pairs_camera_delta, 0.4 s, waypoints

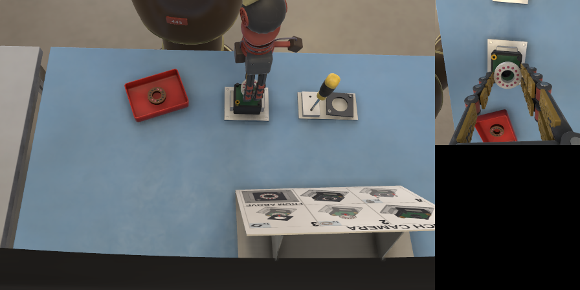R 83 -149 1029, -1 35 94, 9 93 -35, 48. Base. Camera 1029, 1 -35 -94

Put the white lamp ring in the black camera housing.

position x=-5 y=+2 z=+12 rotation rx=+0.4 ry=-0.1 rz=+2.1 grip=-6 | base forward=+1 left=+0 turn_left=+0.0
